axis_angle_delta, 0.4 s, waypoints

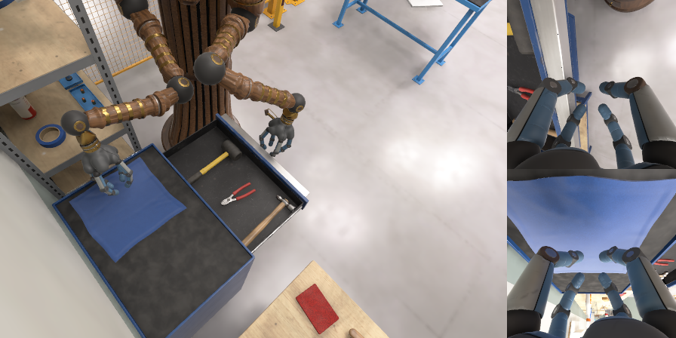R 824 -186 1061, 31 29 -91, -5 95 30, 48, tips 0 -34 179, 33 0 179, 0 34 179, -34 0 179. L 503 422 911, 22 -22 -95, -97 -2 -22, 46, tips 0 34 179, 32 2 178, -3 -31 178, -34 0 178. Camera 1326 240 2147, -49 7 -87, -3 99 10

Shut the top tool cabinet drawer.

right position: -0.1 0.1 0.0; rotation: 0.83 0.35 -0.43 0.1; gripper: 4.8; thumb: 0.0 0.0 0.0; index: 0.1 0.0 0.0; middle: 0.0 0.0 0.0; ring: 0.0 0.0 0.0
left position: 5.4 -5.5 -0.2; rotation: 0.62 0.42 -0.67 0.1; gripper: 4.9; thumb: 0.0 0.0 0.0; index: 0.3 -0.3 0.2; middle: 0.3 -0.3 0.1; ring: 0.0 0.0 0.0
